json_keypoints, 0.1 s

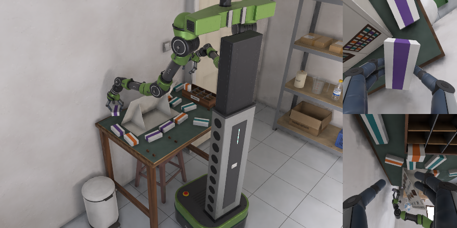R 651 -237 1029, -1 63 -77, -97 -20 -16, 59, tips 0 -39 145, 12 38 146, -12 38 146. L 620 436 913, 3 -6 -100, 52 86 -4, 49, tips 0 32 145, 12 -34 146, -12 -34 147. Base. Camera -1218 1221 2168, 68 -48 -55, -57 -82 0
{"right": {"points": [651.4, -312.9, 1121.7, 689.1, -228.9, 1035.2, 612.3, -244.9, 1022.6], "thumb": [0.0, -38.7, 144.8], "index": [11.5, 37.8, 146.2], "middle": [-11.5, 37.9, 146.4]}, "left": {"points": [616.5, 443.7, 1032.2, 637.2, 465.4, 911.1, 601.8, 406.7, 913.9], "thumb": [0.0, 32.1, 144.5], "index": [11.5, -33.7, 146.3], "middle": [-11.5, -33.6, 146.6]}, "base": [0.0, 0.0, 0.000]}

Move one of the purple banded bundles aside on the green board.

{"right": {"points": [651.2, -313.1, 1122.0, 688.9, -229.1, 1035.4, 612.1, -245.1, 1022.8], "thumb": [0.0, -38.2, 144.8], "index": [11.5, 38.2, 146.2], "middle": [-11.5, 38.3, 146.4]}, "left": {"points": [599.3, 432.7, 1099.1, 614.2, 445.2, 977.7, 584.1, 400.6, 981.4], "thumb": [0.0, 4.7, 135.8], "index": [11.5, -9.9, 140.4], "middle": [-11.5, -9.8, 139.9]}, "base": [0.0, -0.1, 0.000]}
